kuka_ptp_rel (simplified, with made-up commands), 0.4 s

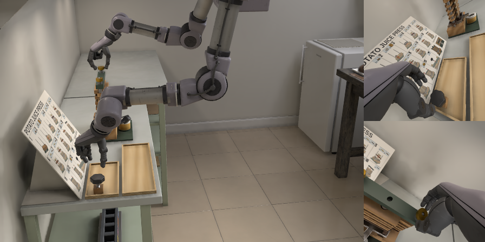R joints 13 22 93 24 -69 -4, 551 -402 289, 0 -2 -100, 100 8 -1, 33, tips 15 22 124, 23 71 125, 5 71 126, -11 40 66, -27 38 59. L joints 5 1 82 27 -59 -45, 482 211 127, 0 0 -100, -79 61 0, 54, tips 15 -12 124, 24 -81 125, 5 -81 125, -11 -40 66, -27 -38 59. Torso joints 710. Base. Camera 205 1438 757, -1 -93 -37, -100 2 -2

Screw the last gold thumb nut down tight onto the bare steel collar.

R: PTP_REL {A1 12.16, A2 4.97, A3 -16.53, A4 29.15, A5 -15.12, A6 -50.69}
R: GRIP(24.7)
R: SET_thumb({thumb_x -0.1, thumb_y 5.0, thumb_z 0.0})
R: SET_index({index_x 0.0, index_y -4.6, index_z 0.0})
R: SET_middle({middle_x 0.0, middle_y -5.9, middle_z 0.0})
L: GRIP(54.1)
